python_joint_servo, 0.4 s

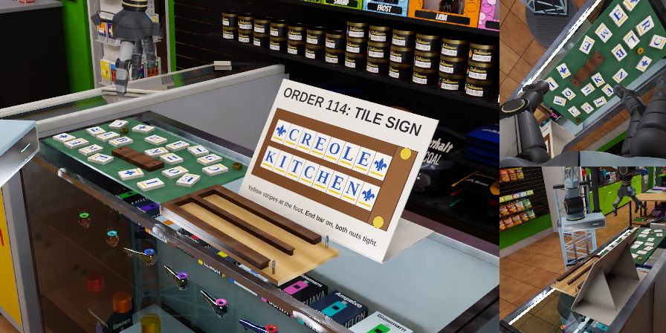R joints -12 7 33 120 2 59 -47, 385 334 240, -14 0 -99, 0 100 0, 120, tips 0 -74 176, 30 125 157, 0 68 178, -30 125 157. Torso joints 580. Camera 817 -1238 678, -7 92 -39, 100 8 1
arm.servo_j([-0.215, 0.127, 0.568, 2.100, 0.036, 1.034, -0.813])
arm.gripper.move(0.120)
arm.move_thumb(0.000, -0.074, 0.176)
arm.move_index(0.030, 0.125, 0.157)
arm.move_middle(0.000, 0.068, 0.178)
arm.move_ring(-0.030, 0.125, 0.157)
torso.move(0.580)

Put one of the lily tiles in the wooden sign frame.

arm.servo_j([-0.235, 0.102, 0.491, 2.245, 0.075, 0.804, -0.223])
arm.gripper.move(0.091)
arm.move_thumb(0.000, -0.063, 0.175)
arm.move_index(0.030, 0.124, 0.158)
arm.move_middle(0.000, 0.050, 0.178)
arm.move_ring(-0.030, 0.124, 0.158)
